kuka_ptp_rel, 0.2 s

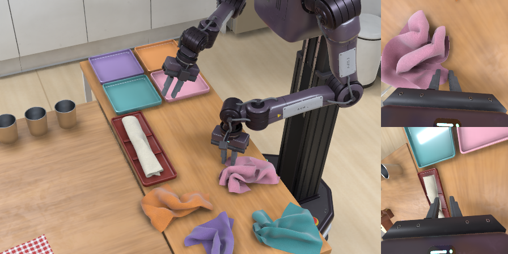R joints -1 23 -40 118 12 -83 -46, 430 -89 135, 43 0 -91, -89 17 -42, 25. L joints -19 4 -6 106 -32 -87 -99, 332 169 13, -1 1 -100, 66 -75 -2, 20. Torso joints 791. Base. Camera 1023 1300 1339, -33 -67 -67, -91 42 3

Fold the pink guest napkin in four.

L: PTP_REL {A1 -0.18, A2 0.39, A3 -0.26, A4 0.30, A5 0.09, A6 -0.01, A7 0.26}
L: GRIP(16.0)
